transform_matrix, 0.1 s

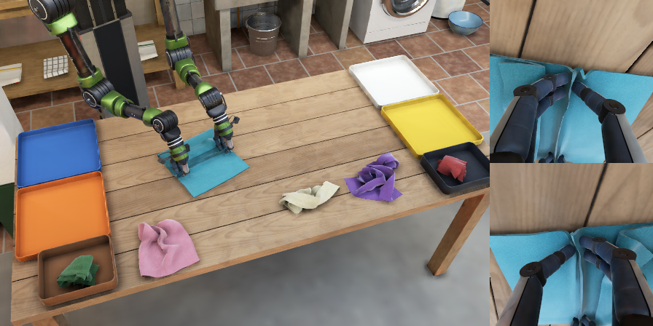R 580 -73 20, 1 0 -100, -100 0 -1, 7, tips 0 -3 145, 12 18 147, -12 24 146. L 579 138 20, 2 0 -100, 100 5 2, 4, tips 0 8 147, 12 -11 147, -12 -14 147. Base. Camera 1670 -605 1393, -53 41 -74, 62 79 0
right matrix: 0.004 -1.000 0.013 0.580 -1.000 -0.004 0.002 -0.073 -0.002 -0.013 -1.000 0.020; gripper: 0.007; thumb: 0.000 -0.003 0.145; index: 0.012 0.018 0.147; middle: -0.012 0.024 0.146
left matrix: -0.046 0.999 0.018 0.579 0.999 0.046 0.003 0.138 0.002 0.018 -1.000 0.020; gripper: 0.004; thumb: 0.000 0.008 0.147; index: 0.012 -0.011 0.147; middle: -0.012 -0.014 0.147
base: 0.000 0.000 0.000

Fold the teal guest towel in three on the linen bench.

right matrix: 0.004 -1.000 0.013 0.580 -1.000 -0.004 0.001 -0.073 -0.001 -0.013 -1.000 0.019; gripper: 0.000; thumb: 0.000 0.004 0.142; index: 0.012 0.008 0.145; middle: -0.012 0.019 0.145
left matrix: -0.046 0.999 0.017 0.579 0.999 0.046 0.003 0.139 0.003 0.017 -1.000 0.020; gripper: 0.000; thumb: 0.000 -0.003 0.142; index: 0.012 -0.003 0.144; middle: -0.012 -0.005 0.144
